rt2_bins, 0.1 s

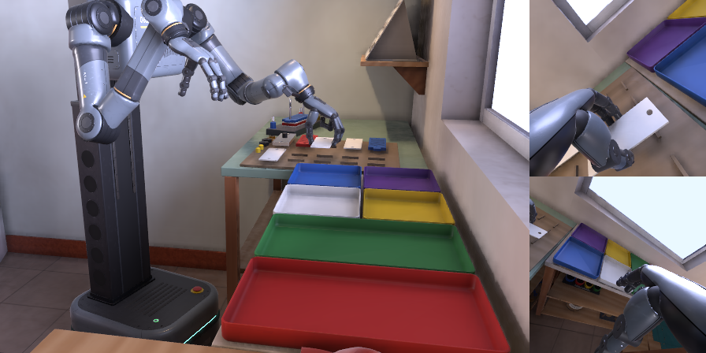R 454 -247 1041, 0 0 -100, 100 0 0, 96, tips 17 -13 122, 29 106 123, 6 107 125, -18 107 121. L 621 138 866, 0 0 -100, -96 -27 0, 51, tips 17 -12 123, 27 -80 125, 6 -79 125, -13 -41 58. Base. Camera 1195 -1297 1198, -46 85 -28, 88 48 0

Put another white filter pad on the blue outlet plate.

0 128 128 128 128 128 128 0 128 128 128 128 128 128 128 128 128 128 128 128 120 141 134 128 130 125 159 128 128 128 128 128 128 128 127 128 128 128 128 128 128 128
